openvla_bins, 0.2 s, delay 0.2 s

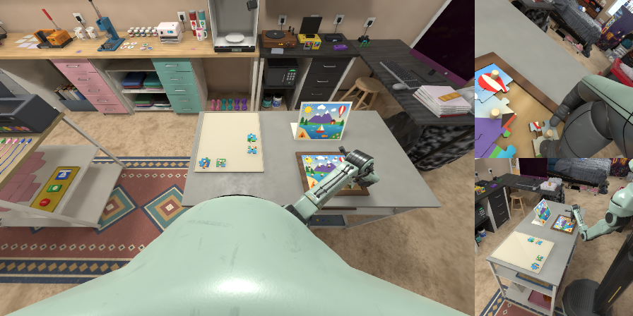R 572 113 790, 2 54 84, 100 -7 2, 14, tips 20 33 149, 20 79 150, 8 53 89, -13 48 79. Base. Head 0 57. Camera 774, -1 -54 -84

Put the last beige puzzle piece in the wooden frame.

128 128 128 130 128 128 6 128 130 128 128 125 128 128 128 128 128 128 128 128 128 128 128 128
